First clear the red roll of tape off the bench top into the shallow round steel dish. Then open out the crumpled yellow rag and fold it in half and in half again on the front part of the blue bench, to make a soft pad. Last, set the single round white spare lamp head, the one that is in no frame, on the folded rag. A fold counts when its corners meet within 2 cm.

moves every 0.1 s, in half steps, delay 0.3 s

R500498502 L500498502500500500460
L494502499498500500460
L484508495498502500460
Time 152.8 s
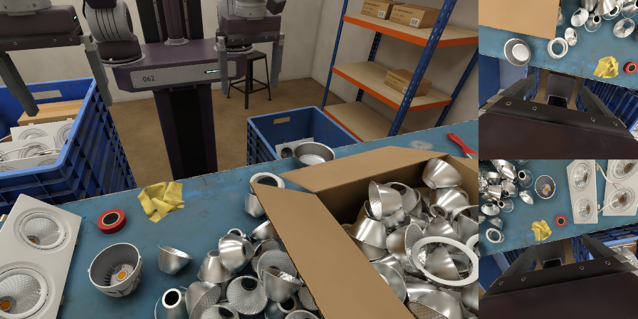C538 R424550355500600500404500471110e413478418 L505559396500600500404500471110e498470456

L469518487496506498460
L452530476492508499460
L433540468488512499500
L420548463486514499500
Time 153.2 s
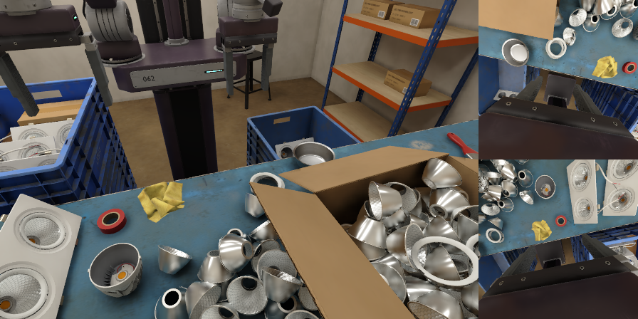C538 R424550355500600500404500471110e413478418 L502562395500600499404500473065e497471455

L412552460484514499500
L410554456482514500500
L410554456482516500500
L410554456484516501500
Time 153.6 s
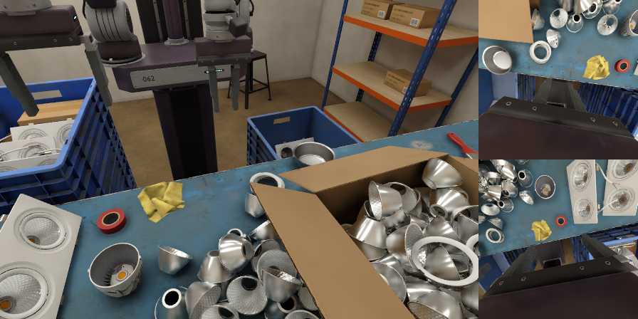C538 R424550355500600500404500471110e413478418 L486572387501599490402499482034e491474450

L410552456484514501500
L410552456482514500500
L410552456482516500500
L410552456482516502500
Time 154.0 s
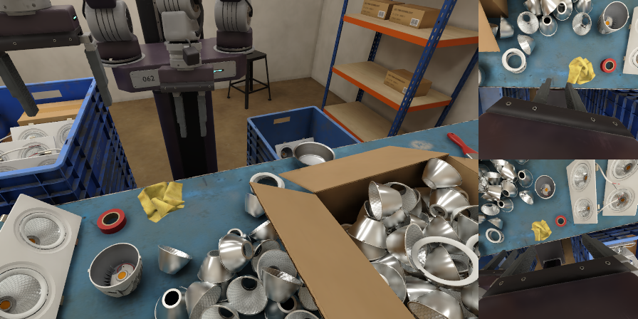C538 R424550355500600500404500471110e413478418 L467584377501598479400499492034e481481442

L412554456482514502500
L416558455482512502500
L421560451482510502500
L427564448482508502500
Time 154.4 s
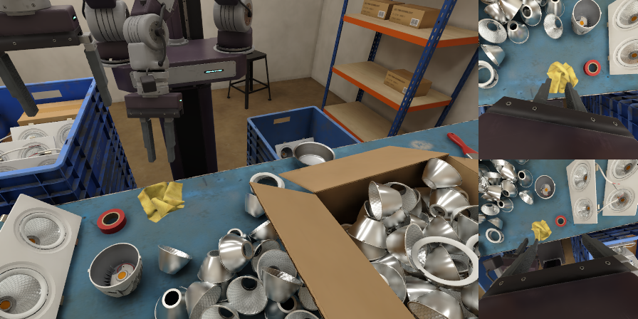C538 R424550355500600500404500471110e413478418 L448595367499595468400500503034e470492436

L439564451482506502500
L452558454484502501500
L465544465486500503500
L476528476490500503500
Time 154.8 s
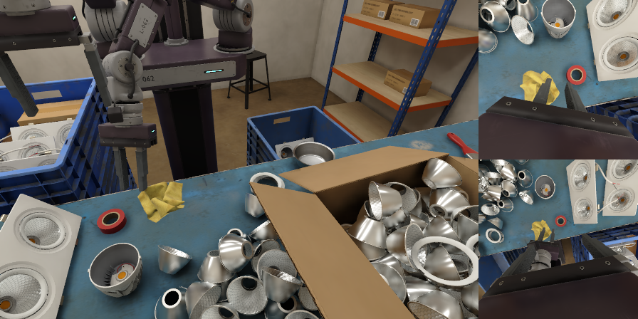C538 R424550355500600500404500471110e413478418 L433609357497591458400501509034e461509430

L487514487
L498504496496500500500
hold
hold
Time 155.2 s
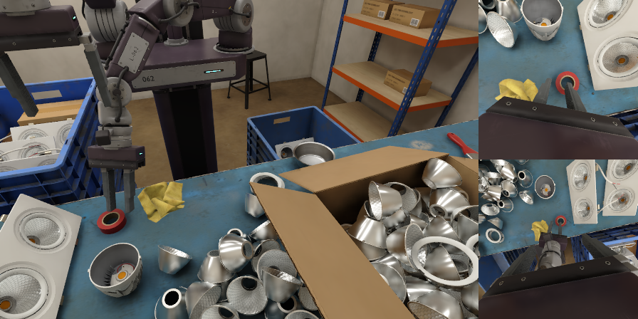C538 R424550355500600500404500471110e413478418 L427617352496588453400500509034e457521429

hold
hold
hold
L502496502
hold
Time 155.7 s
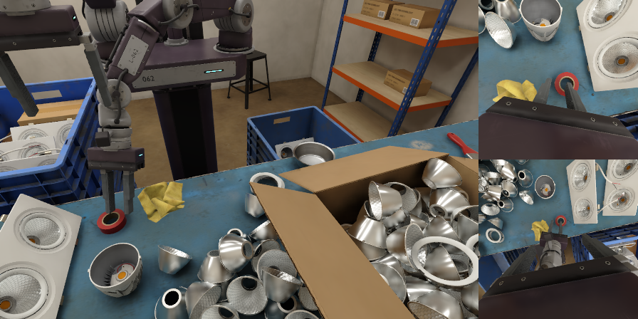C538 R424550355500600500404500471110e413478418 L427617351496588452400500509034e457521429

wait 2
L500504498
L497512494
L497522488
L497526484
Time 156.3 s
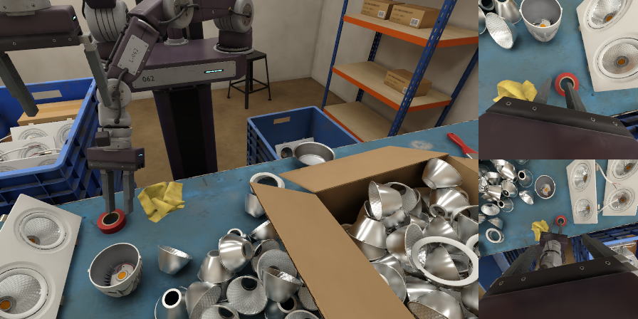C538 R424550355500600500404500471110e413478418 L427617351496588452400500509034e457521429

L499522488
L499512494
L500504498
hold
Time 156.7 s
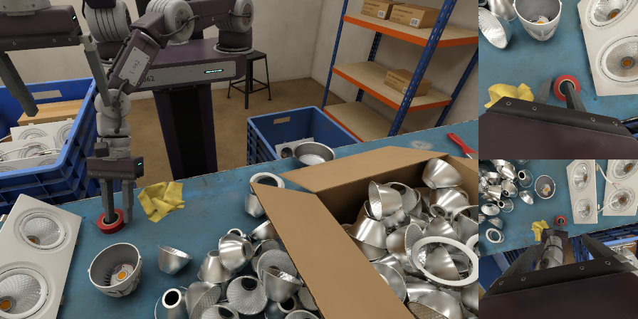C538 R424550355500600500404500471110e413478418 L426622348496588452400500509034e457530428

hold
hold
L500498502500500500495
hold
L502498504
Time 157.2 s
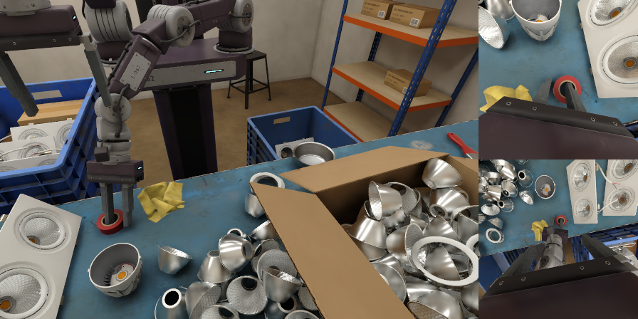C538 R424550355500600500404500471110e413478418 L426623347496588452400500509034e457531427

L502498504498500500495
hold
L500498502500500500495
hold
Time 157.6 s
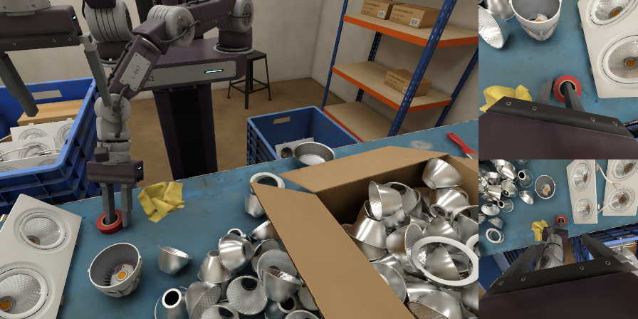C538 R424550355500600500404500471110e413478418 L426623347496587452400500509024e457531428

L502498504500500500495
L502498504
L502498504500500500495
L502492504
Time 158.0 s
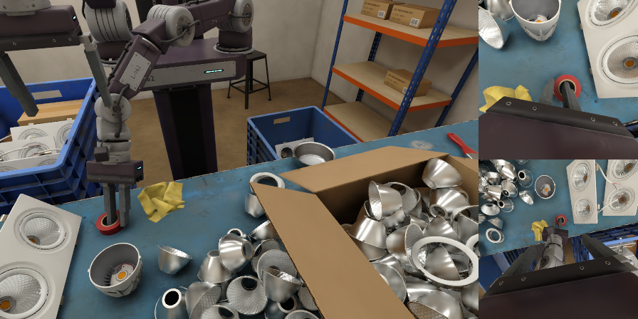C538 R424550355500600500404500471110e413478418 L426623347496587452400500509020e457531428

L505482508
L507468511
L510454517500500500505
L510452519
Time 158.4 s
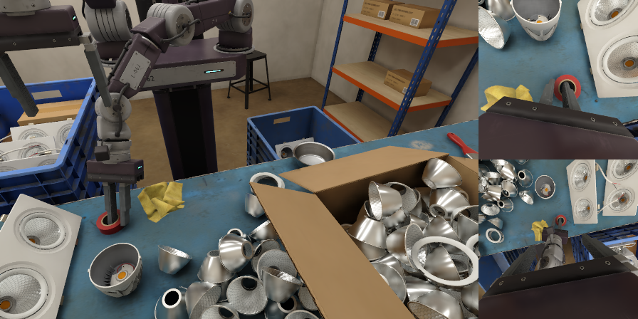C538 R424550355500600500404500471110e413478418 L426621348496587452400500509020e457529428

L507460515
L505476512
L503488506
hold
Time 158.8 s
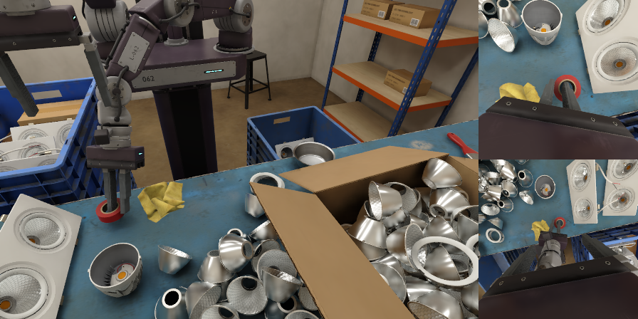C538 R424550355500600500404500471110e413478418 L428613351496587452400500509020e458518429

hold
hold
L515494515504502502500
L531488527510506501500
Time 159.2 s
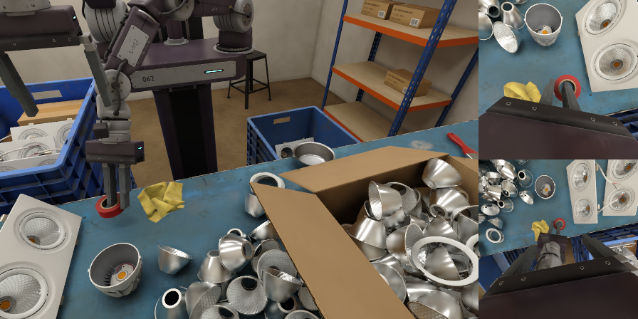C538 R424550355500600500404500471110e413478418 L428612351496588452400500509020e458516429

L554482545518510502500
R502498504 L576478562524512502500
L588476568526512502500
L594478566526512502500
L598480562522512500500
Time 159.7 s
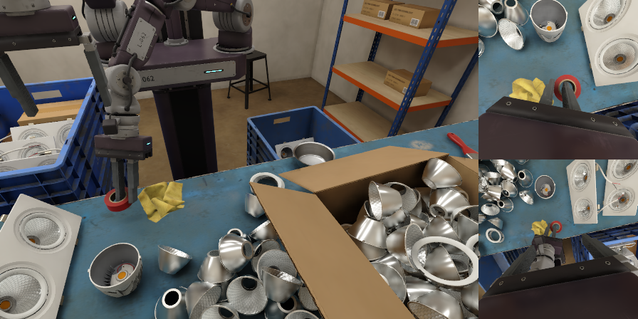C538 R424550355500600500404500471110e413478418 L436609358493591460401498514019e465505430

L601484557518512500500
L603486555516512501500
L603486555514512501500
L605488553510512501500
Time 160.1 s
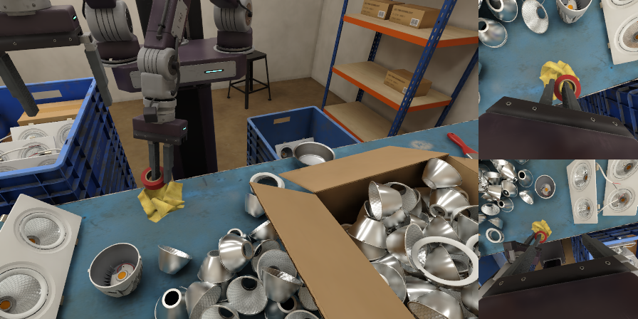C538 R424550355500600500404500471110e413478418 L455605370489596475403494522019e478494431

L605492551506510501500
L605494549502508502500
R500500504500500500460 L607496547500508502500
R505506506498496500460 L607496547498510502500
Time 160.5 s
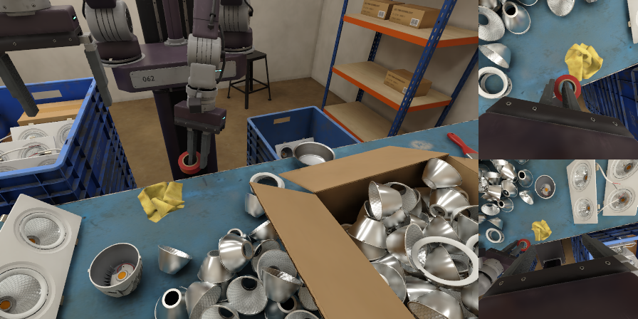C538 R424550355500600500404500471110e413478418 L477603381485598484405491530019e492487434

R509514511498492498460 L607498547498510502500
R516528519496484496500 L606498543494508501500
R520540524494476497460 L606500541488506501500
R527554532493470495460 L608502537482506500500
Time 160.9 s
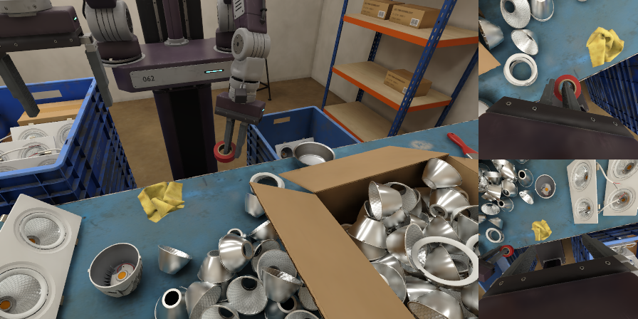C538 R425551356500600500405500469095e413477419 L499602390482597484407488536019e506484439

R533562537493466495460 L609502534478506500500
R536568539491462493460 L607504533478506500500
R536568539491462493473 L607504531478506500500
R534568539491462493500 L605506529478504500500
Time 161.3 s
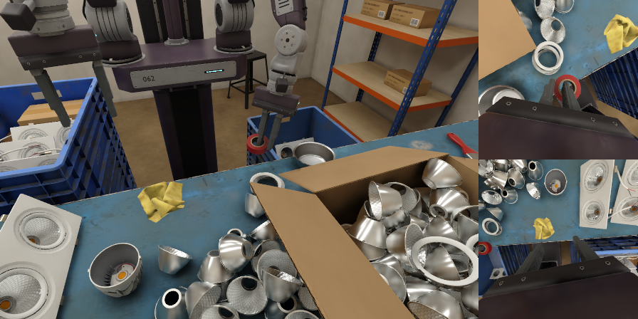C538 R430561361504600496412502452069e414474424 L521602398479595475410491542019e521484445

R534568541491462493500 L601510525480504500500
R534570539491462493500 L590524516486502497505
R535572537493462493500 L575538505
R537576533495462492500 L548550496498500498500
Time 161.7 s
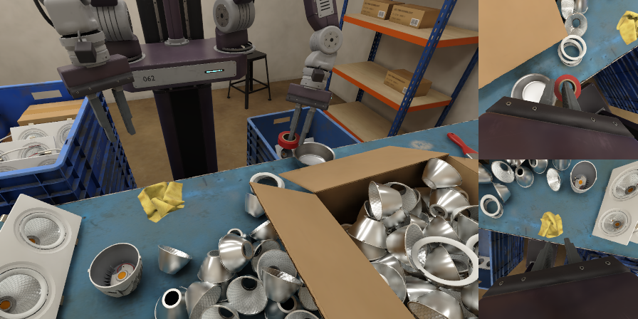C538 R438577369510599492429502429028e416473425 L544603404477589461411497546019e537489453

R539580529495464494500 L523556490
R542586522495464494500 L503554488
R544588518497466494500 L495546488
R539580513500470496500 L493532493
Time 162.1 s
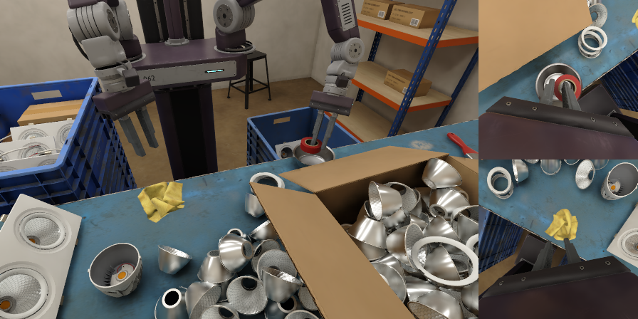C538 R446593376517598491452500412028e421478420 L558612404476587457412499548019e546500453

R533568509500474498500 L493518495
R527548506498482496500
R516528503498490496500 L496500502500500500510
R508512501500494498500 L496500502500500500505
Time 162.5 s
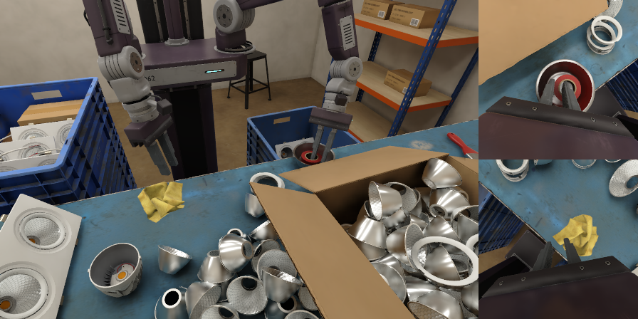C538 R455611379520598495474500404028e429490411 L558621402477587457412500548019e548506450

hold
R500498500
L498498500
hold
